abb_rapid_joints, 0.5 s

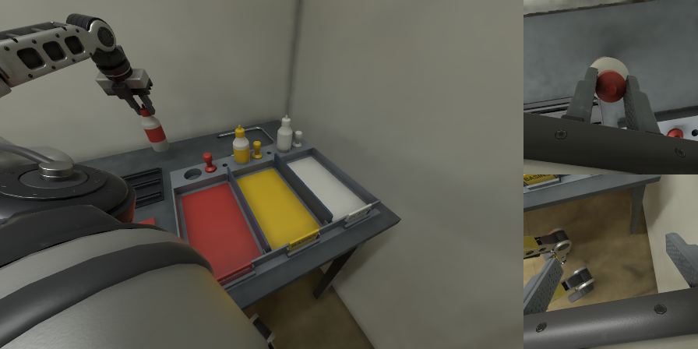R joints 84 67 -58 123 109 -80 -10, 379 -172 1054, 20 51 -84, 93 -36 0, 110. L joints 61 111 -56 81 92 -79 20, 268 705 1017, 23 26 -94, 73 -68 -1, 28. Torso joints 362. Base. Head 42 42. Camera 102 56 1242, 55 50 -67, 67 -74 0
T_ROB_R: MoveAbsJ [83.8,67.4,-58.2,123.2,108.9,-80.3,-10.2], vmax, fine, tool0;
T_ROB_R: g_MoveTo 110.0;
T_ROB_L: MoveAbsJ [60.8,111.5,-56.4,81.0,91.8,-78.5,20.4], vmax, fine, tool0;
T_ROB_L: g_MoveTo 28.4;
Set_torso [362.3];
Set_base [0.0,0.0,0.0];
Set_head [42.0,42.0];

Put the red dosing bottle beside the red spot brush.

T_ROB_R: MoveAbsJ [83.7,67.5,-58.2,123.3,108.9,-80.3,-10.2], vmax, fine, tool0;
T_ROB_L: MoveAbsJ [64.1,118.0,-55.1,98.2,96.9,-80.5,19.4], vmax, fine, tool0;
T_ROB_L: g_MoveTo 18.6;
